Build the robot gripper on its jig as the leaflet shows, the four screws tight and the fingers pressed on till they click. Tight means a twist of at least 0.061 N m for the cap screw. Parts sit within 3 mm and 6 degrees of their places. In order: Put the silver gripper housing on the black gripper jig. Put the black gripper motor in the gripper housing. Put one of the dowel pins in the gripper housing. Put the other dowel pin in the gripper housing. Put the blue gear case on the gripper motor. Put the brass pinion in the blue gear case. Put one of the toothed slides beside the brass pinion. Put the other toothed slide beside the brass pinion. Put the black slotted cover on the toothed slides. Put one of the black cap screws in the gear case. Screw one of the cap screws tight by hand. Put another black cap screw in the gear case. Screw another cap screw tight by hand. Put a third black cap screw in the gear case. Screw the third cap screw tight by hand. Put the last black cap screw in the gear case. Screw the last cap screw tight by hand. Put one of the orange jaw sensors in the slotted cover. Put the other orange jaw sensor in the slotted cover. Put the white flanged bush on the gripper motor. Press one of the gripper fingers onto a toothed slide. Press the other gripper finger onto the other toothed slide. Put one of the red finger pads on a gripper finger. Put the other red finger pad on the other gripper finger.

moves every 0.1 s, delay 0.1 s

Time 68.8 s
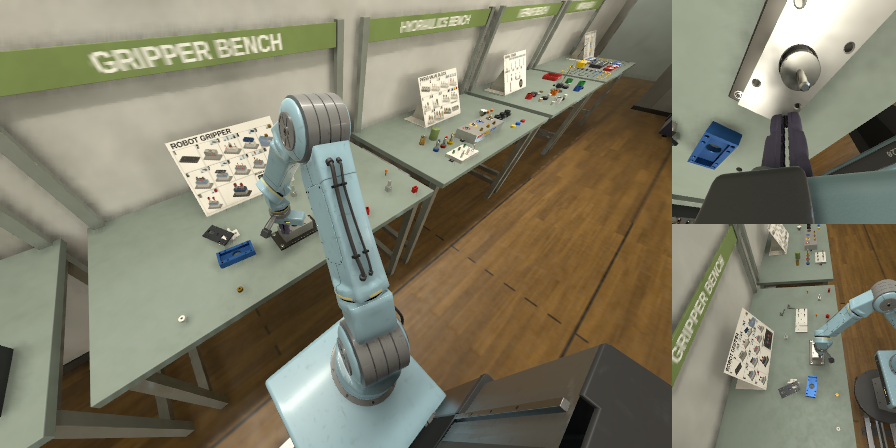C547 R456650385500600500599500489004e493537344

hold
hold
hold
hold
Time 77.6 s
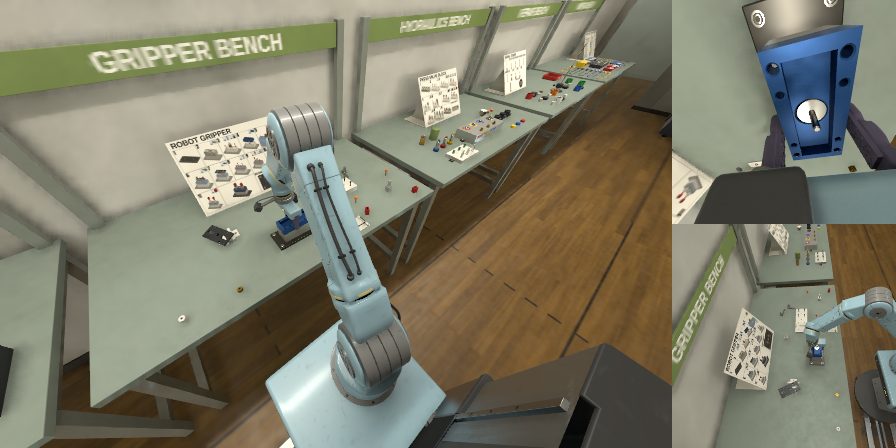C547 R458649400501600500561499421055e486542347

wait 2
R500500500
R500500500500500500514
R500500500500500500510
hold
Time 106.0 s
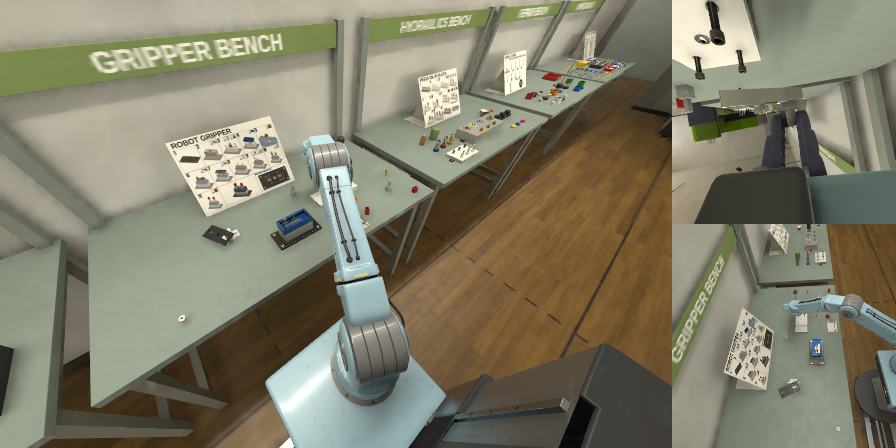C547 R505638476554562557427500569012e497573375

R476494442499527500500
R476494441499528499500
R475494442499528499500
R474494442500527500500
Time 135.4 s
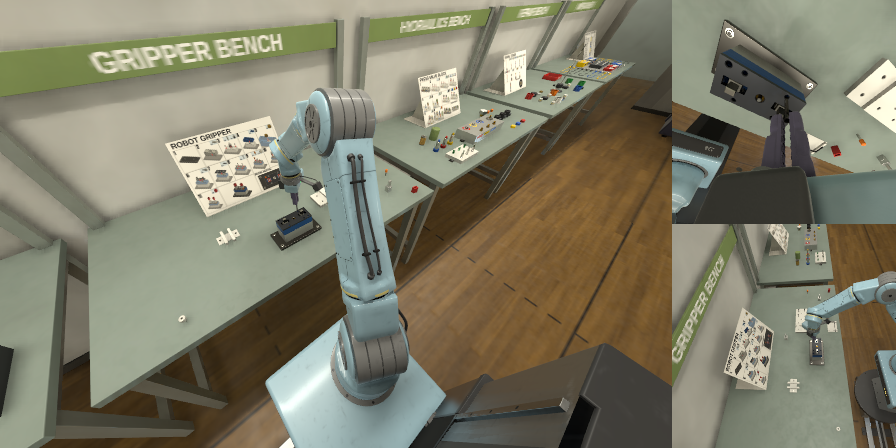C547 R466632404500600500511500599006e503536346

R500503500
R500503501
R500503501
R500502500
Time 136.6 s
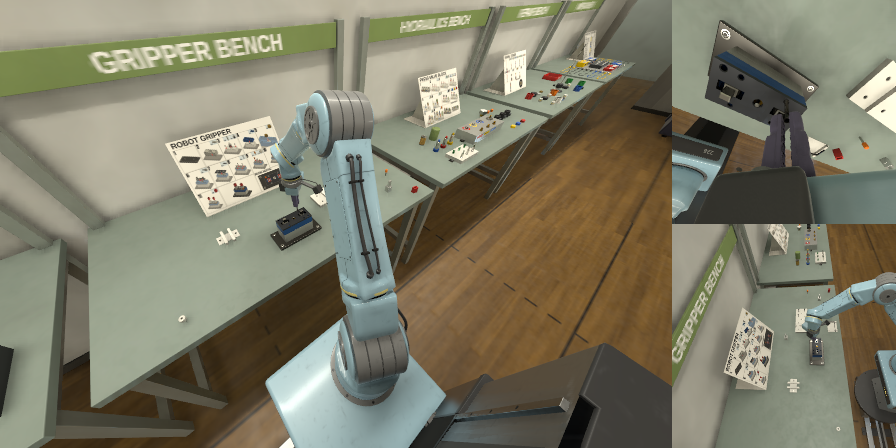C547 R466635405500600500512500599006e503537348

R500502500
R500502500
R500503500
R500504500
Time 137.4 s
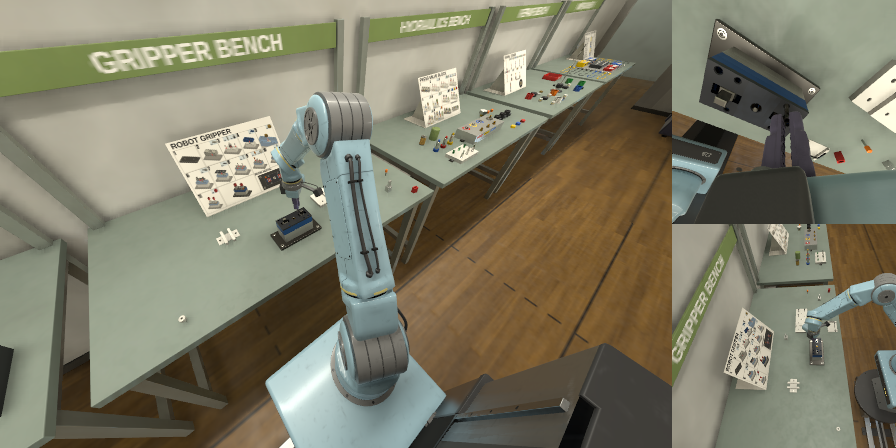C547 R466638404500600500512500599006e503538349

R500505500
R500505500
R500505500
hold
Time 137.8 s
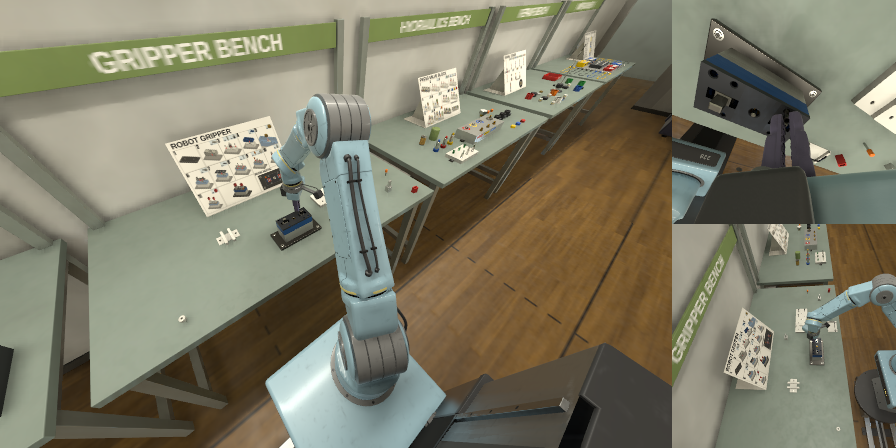C547 R466640404500600500512500599006e502539350

R500503500
R500503500
hold
hold
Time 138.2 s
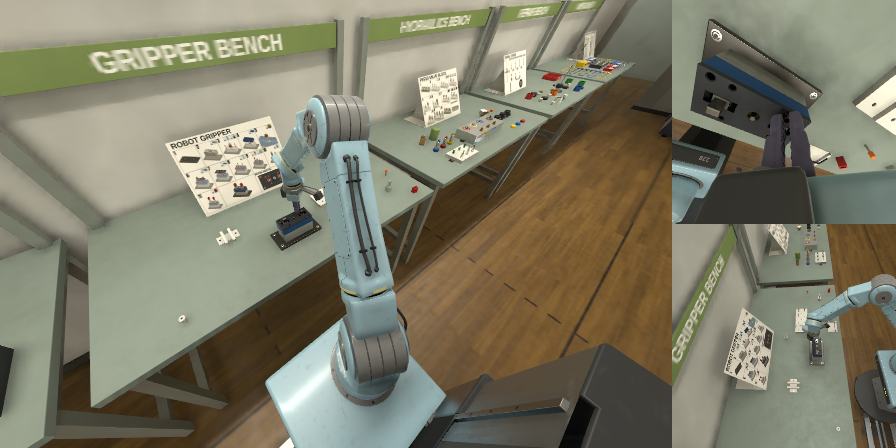C547 R466642404500600500512500599006e502540350

R499501499499520500500
R498501499499540500500
R498501499500547500500
R498501500500548500500
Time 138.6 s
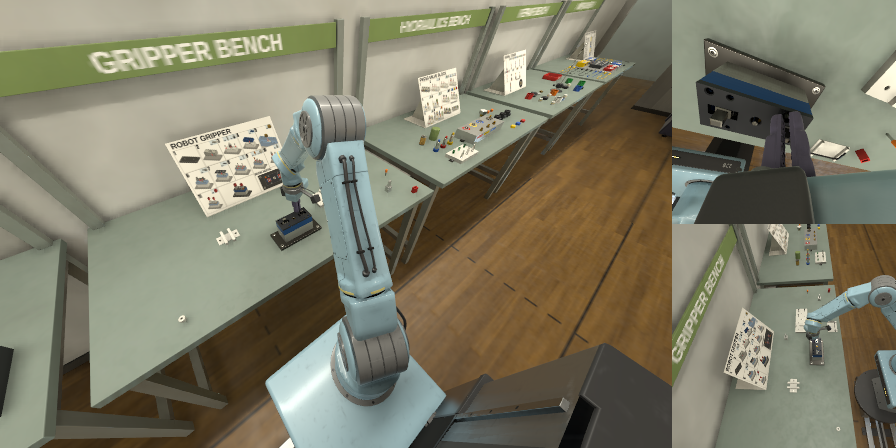C547 R466642404500600499540501592006e499539349

R498501500499548500500
R498501500499548500500
R498501500499548500500
R498502500499541500515
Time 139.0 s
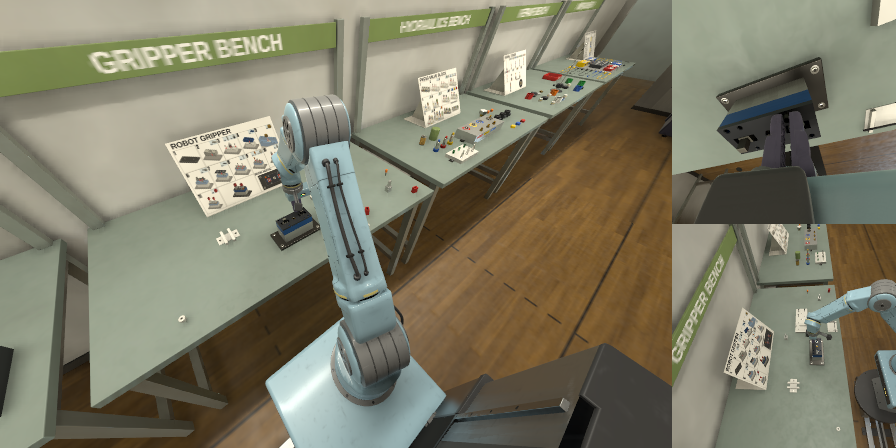C547 R465642405500600500590500543006e493539346

R498502499500506500505
R499503498500468500500
R501502498500450500500
R501500498500447500500
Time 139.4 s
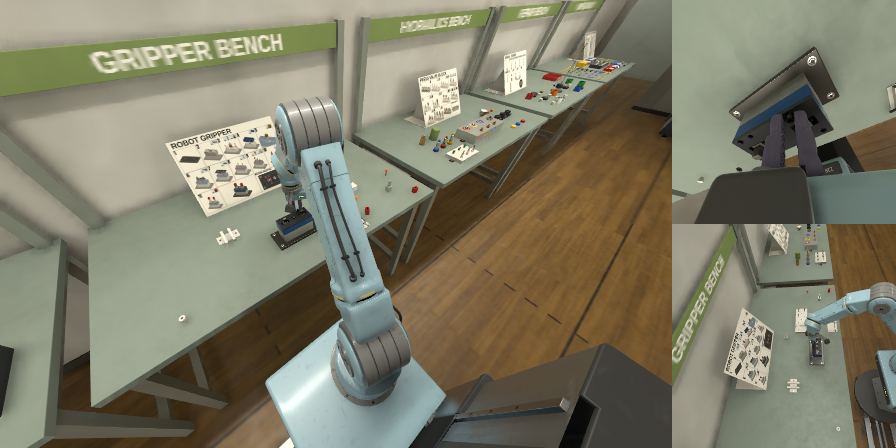C547 R465642405500600500594500533011e491539346

R502499498500447500500
R503500499500447500500
R502500500500447500500
R501500501500455500489
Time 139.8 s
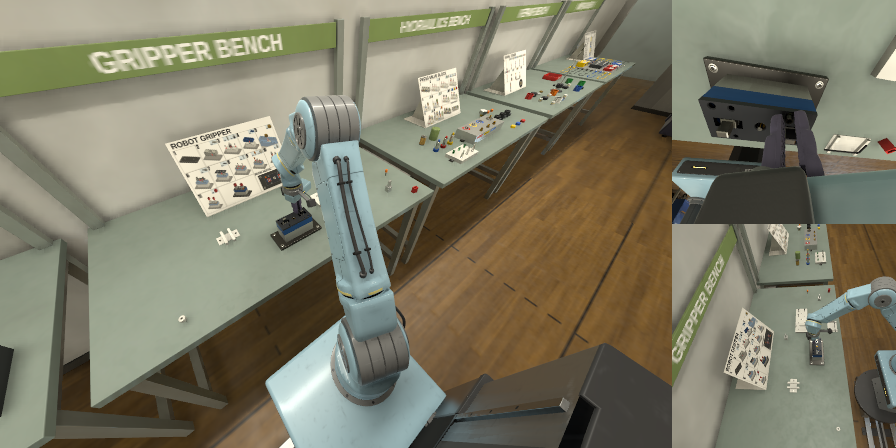C547 R466642404500600499541500591011e499539349

R500500501500492500500
R499500500500531500500
R498500500500550500500
R498500500500554500500
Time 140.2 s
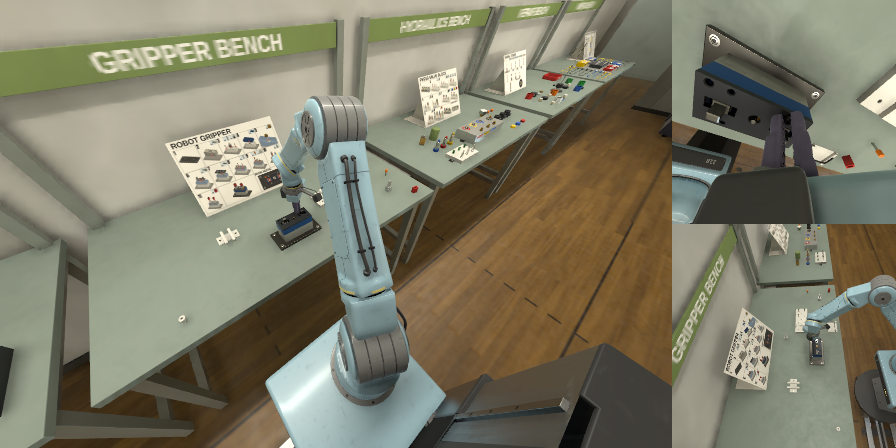C547 R466642404500600499527500596007e500540350

R499500500500554500500e486499495
R499500500500554500500
R499500500499554500500
R499500500499546500515
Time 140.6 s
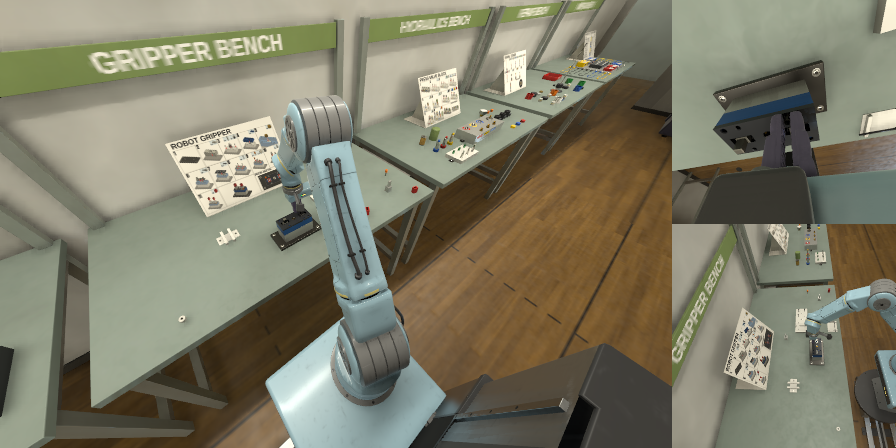C547 R465643405500600500588500547007e494539347

R499500499499509500504
R499500498500469500500
R501500499500451500500
R501500498500447500500
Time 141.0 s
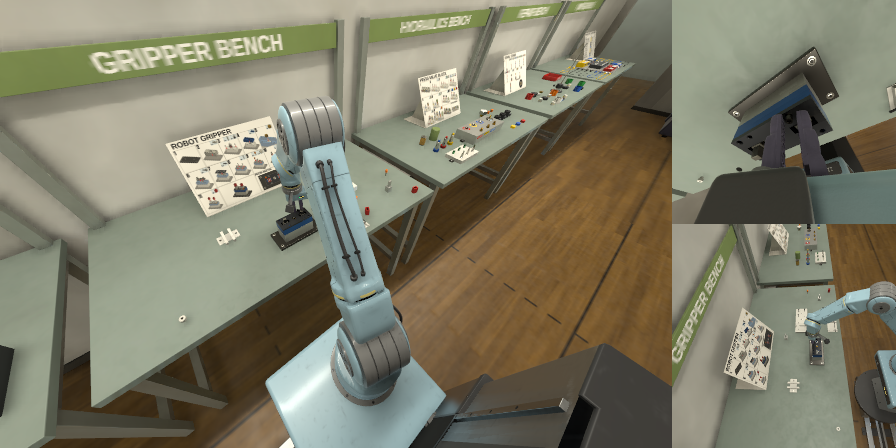C547 R465643405500600499594500534011e492540347

R501500498500447500500
R502500498500448500500
R502500499500448500500
R502500501500454500489
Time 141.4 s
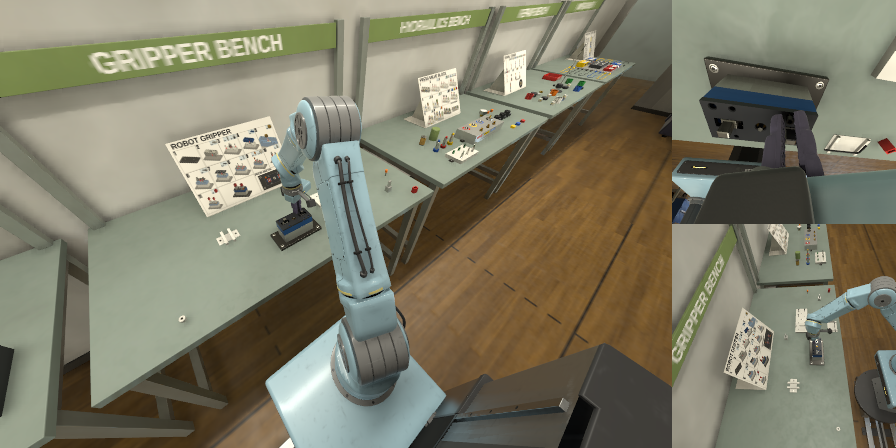C547 R465643404501600499541500591011e499540350

R501500501500491501500
R499500500500532501500
R499500500500551500500
R499500500500554499500
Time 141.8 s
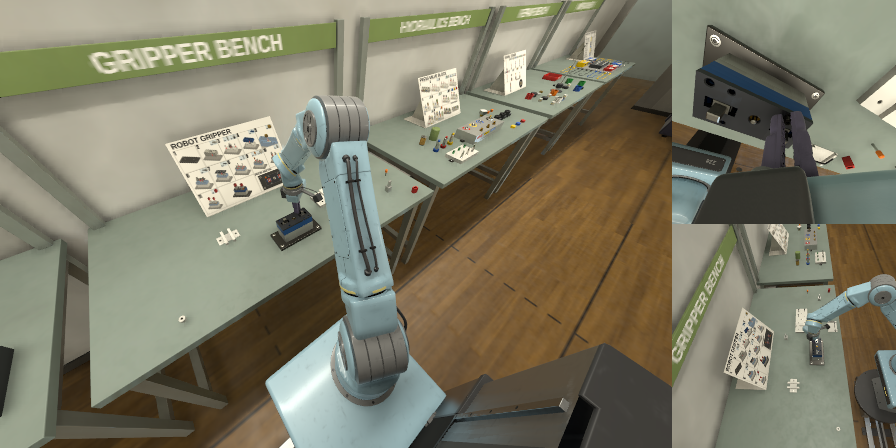C547 R466643404500600499527501596007e501540350

R499500500499554499500
R499500500499555500500
R499500500500555500500
R499500500500547500514
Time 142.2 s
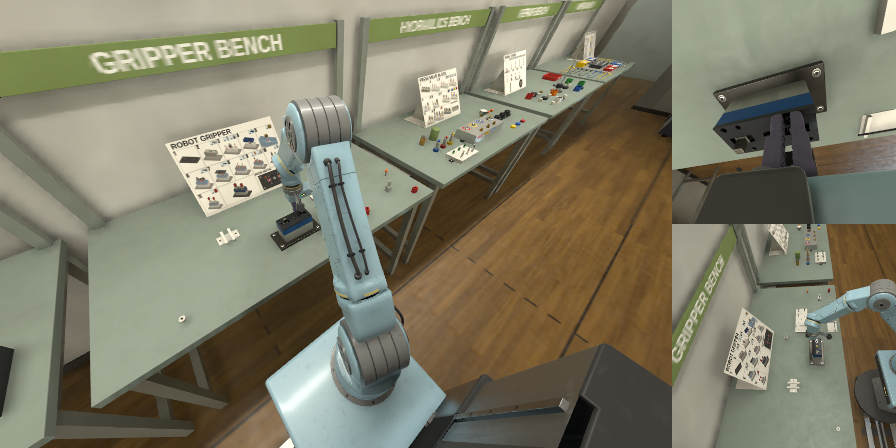C547 R465643405500600500588500548007e493540347

R499500499499509500504
R499500498499470500500
R501500498500452500500
R501500498500447500500
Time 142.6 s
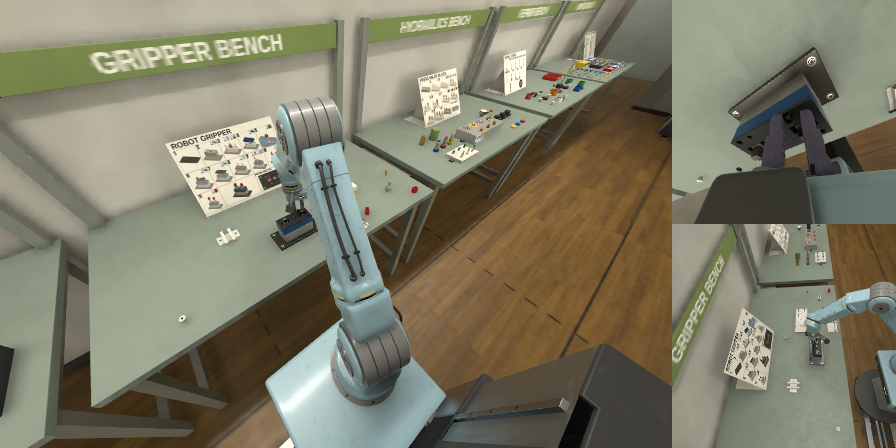C547 R465643405500600499594500533012e492540347

R502500498500447500500
R502500499500447500500
R502499500500447500500
R502500501500455501489
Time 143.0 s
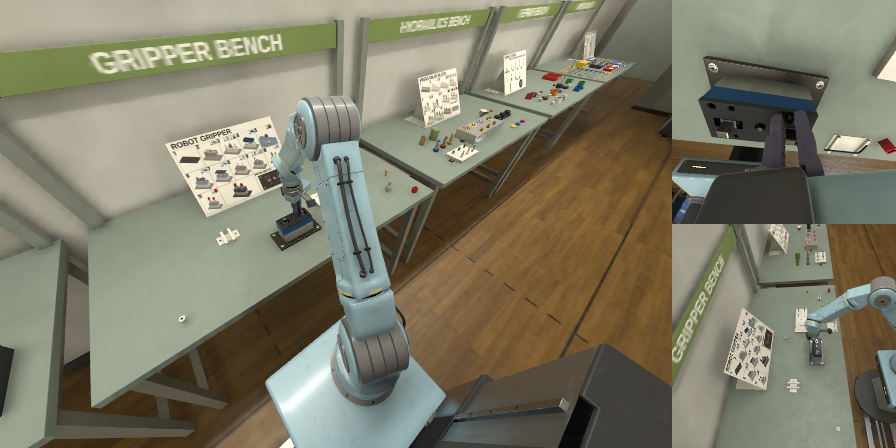C547 R466643404501600499541501591011e499540349

R501500501500492501500
R499500500500531500500
R498500500500549500500
R498500500500554500500
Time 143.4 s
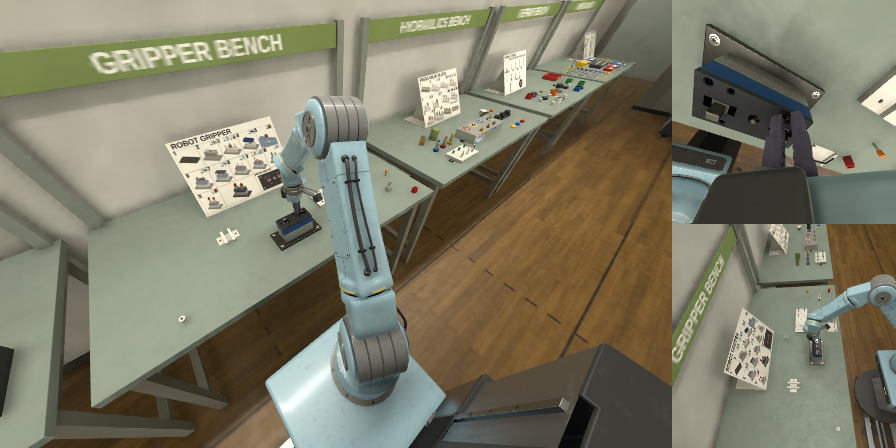C547 R466643404500600499527501596007e500540350

R498500501500554499500
R498500501500553499500e485500494
R498500501500552500500
R499500501500546500514
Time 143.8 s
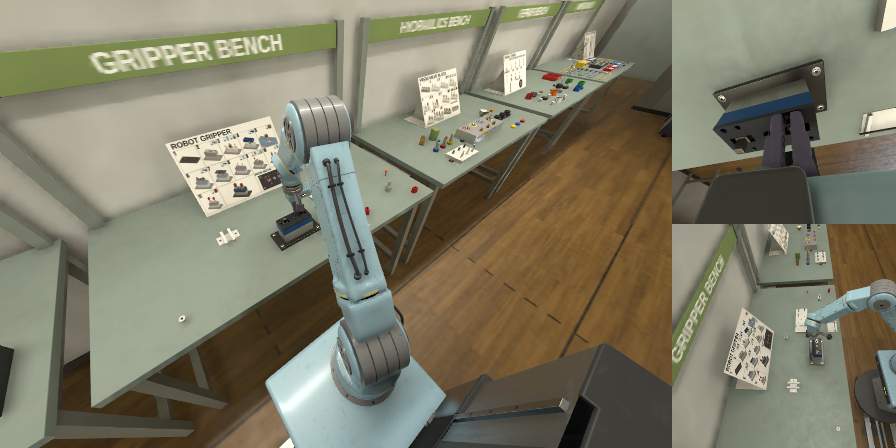C547 R465643405501600500588500547007e493540347

R498500500500508500504
R499500498500468500500
R501500498500450500500
R501500498500447500500
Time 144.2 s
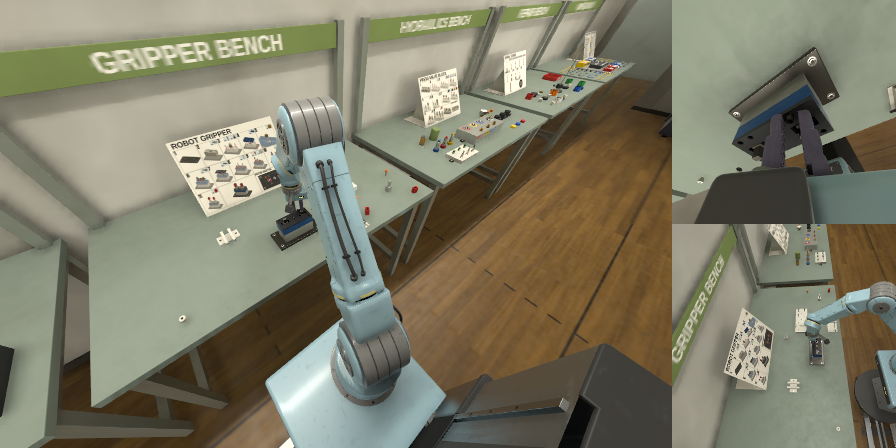C547 R465643405501600500594500533011e492540347

R502500498500447500500
R502500499500447500500
R502500500500447500500
R502500501500455500489
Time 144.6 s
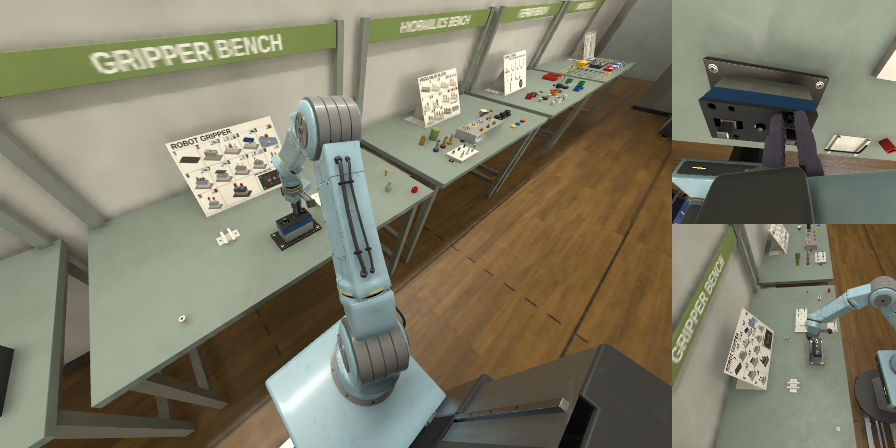C547 R465643404501600500541500591011e499540350

R501500500500492500500
R499500500500532500500
R498500500500550500500
R498500500500554500500
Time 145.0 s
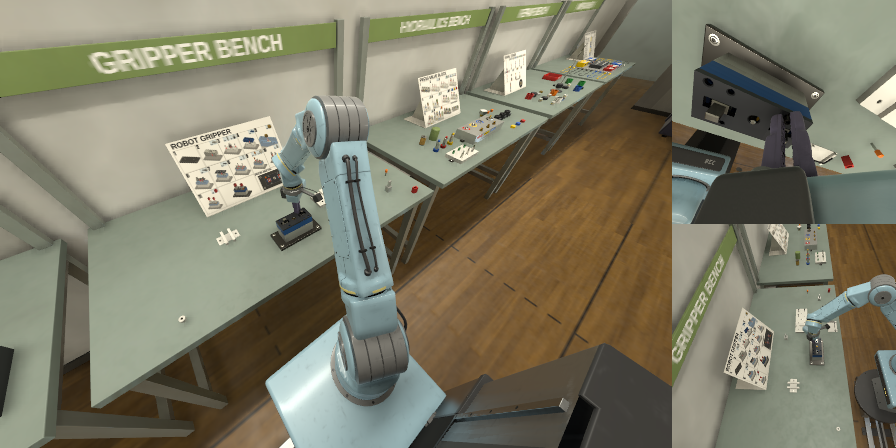C547 R466643404501600500526500596007e501540350

R498500500500554500500
R499500500499554500500
R499500501499554500500
R499500501500551500500
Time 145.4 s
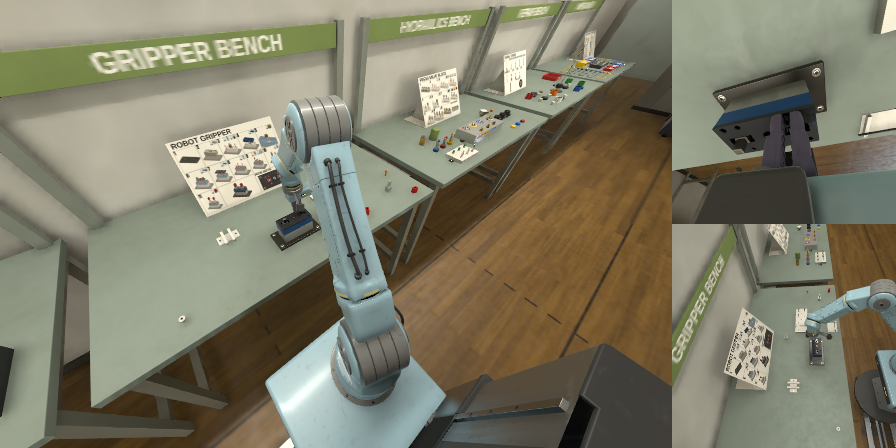C547 R465643405501600499588500548006e493540347

R499500500500531500500
R499500500500511500500
hold
hold
